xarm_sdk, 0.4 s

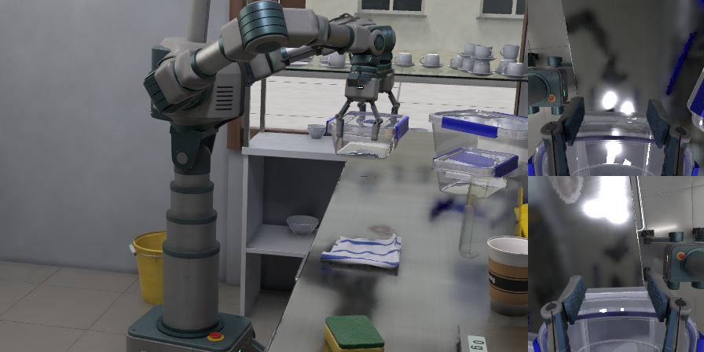R 487 -141 172, -1 -22 -98, -100 0 1, 70. L 488 135 172, 0 23 -97, 100 0 0, 70. Base. Camera 835 -1917 501, -30 92 -24, 95 32 3
right.set_servo_cartesian([486.8, -141.4, 172.1, 179.7, -12.7, -90.1])
right.set_gripper_position(621)
left.set_servo_cartesian([487.6, 134.9, 171.8, 179.9, -13.6, 90.0])
left.set_gripper_position(621)
base.move(0.0, 0.0, 0.0)

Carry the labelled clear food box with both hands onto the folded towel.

right.set_servo_cartesian([486.9, -139.6, 172.9, 179.8, -12.4, -90.2])
right.set_gripper_position(537)
left.set_servo_cartesian([487.8, 131.1, 173.1, 180.1, -13.5, 89.9])
left.set_gripper_position(537)
base.move(1.3, -14.5, 0.2)
